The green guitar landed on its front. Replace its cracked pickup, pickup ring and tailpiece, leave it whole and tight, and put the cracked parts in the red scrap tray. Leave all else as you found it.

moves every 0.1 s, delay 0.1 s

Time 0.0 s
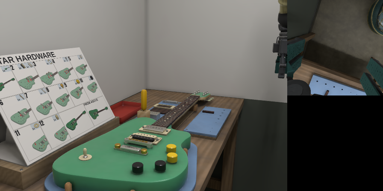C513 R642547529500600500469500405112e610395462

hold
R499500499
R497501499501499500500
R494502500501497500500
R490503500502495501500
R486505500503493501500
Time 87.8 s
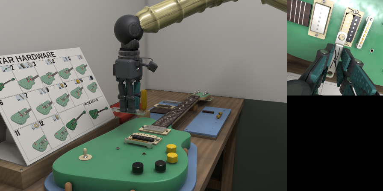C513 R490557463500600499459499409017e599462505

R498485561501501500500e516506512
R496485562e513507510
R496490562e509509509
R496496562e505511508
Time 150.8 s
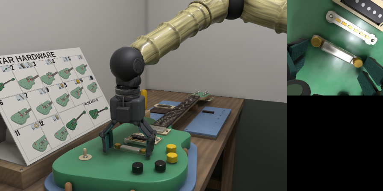C513 R492579421500600500597500478104e576478495

R502481501500497500488
R504478500500482500500e508496506
R507479500500466500474e509501508
R510486500500456500500e509503509
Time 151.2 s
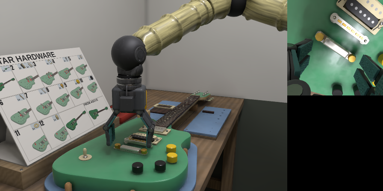C513 R494570421499600500600501504080e580476497

R512492499500452500480e508506509
R514496499500450499500e508509510
R514498499500449499481e508508509
R515500498500449500500e508508509
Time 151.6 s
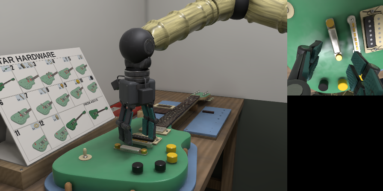C513 R500568421500600500570500572048e583479502

R515501498500449500481e508508509
R515504499500449500500e507509508
R514508500500453500494e507511509
R510512501500468499500e504512507
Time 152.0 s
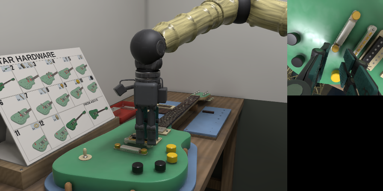C513 R506569421499600500501500600028e587483506

R506513500500485499500
R502508499
R501502499500499500500
hold
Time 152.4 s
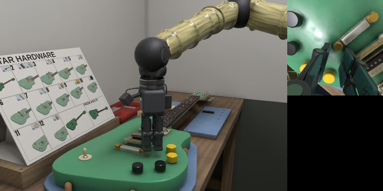C513 R508573421500600500488500599028e587485507

hold
R499504501500501500497
R499508501
R500508500500500500500
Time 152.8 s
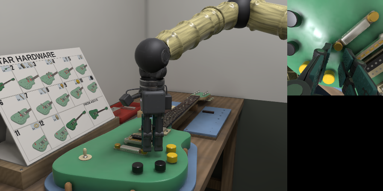C513 R508575421500600500488500599025e587486507

R499506499
R499503498
R500501498500500500475
hold
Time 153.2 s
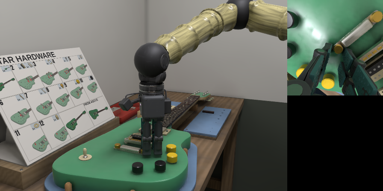C513 R507576421500600500488500599016e586487506

hold
hold
R500500498500503500500
R500499495500520500500e497498497
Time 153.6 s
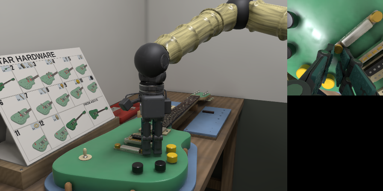C513 R508576421500600500490500599015e586486506

R499499491500538500500e495495495
R497499490500547500500e493494493
R496499490500550500500e492493492
R495500491500549501500e493493493
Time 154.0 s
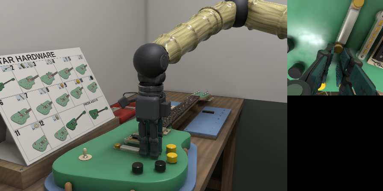C513 R507576418500600501552499586016e583484503

R494500493499545501500e495493494
R495500495499531501500e497496496
R498500498499513500500
hold
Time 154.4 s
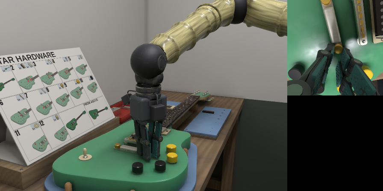C513 R505577416500600500583500555016e582482501

R499500499
R499500499500501500514
R499500499500501500512
hold
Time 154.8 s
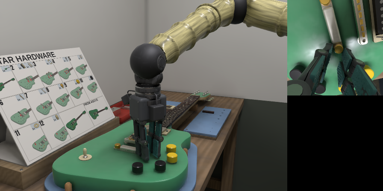C513 R505577416500600500584500555028e581482501

hold
hold
hold
R500491500
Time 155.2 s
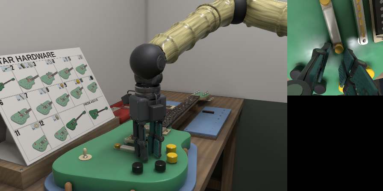C513 R505577416500600500584500554028e581482501

R498484501500502500500
R491482505500515500500e502490498
R483484508500530500500e499492496
R480489509500540500500e496493494
